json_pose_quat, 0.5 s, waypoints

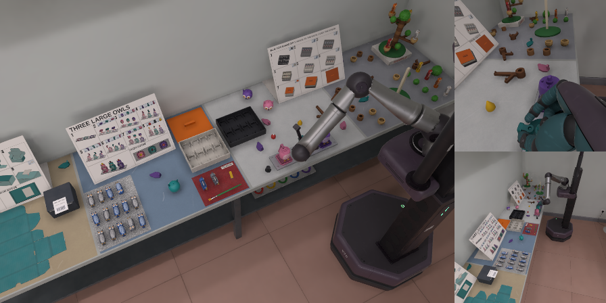R 411 353 88, 69 -5 -72, -6 -100 0, 6, tips 15 32 124, 15 62 126, 7 44 70, -10 40 65, -21 39 58. Base. Camera -463 1087 1526, 54 -21 -81, -42 -90 -5
{"arm": {"position": [0.411, 0.353, 0.088], "rotation": [0.013, 0.926, -0.029, 0.375], "gripper": 0.006, "thumb": [0.015, 0.032, 0.124], "index": [0.015, 0.062, 0.126], "middle": [0.007, 0.044, 0.070], "ring": [-0.010, 0.040, 0.065], "little": [-0.021, 0.039, 0.058]}, "base": [0.000, 0.000, 0.000]}

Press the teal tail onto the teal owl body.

{"arm": {"position": [0.411, 0.353, 0.089], "rotation": [0.012, 0.924, -0.029, 0.381], "gripper": 0.000, "thumb": [0.015, 0.036, 0.124], "index": [0.016, 0.056, 0.126], "middle": [0.006, 0.043, 0.074], "little": [-0.021, 0.039, 0.059]}}
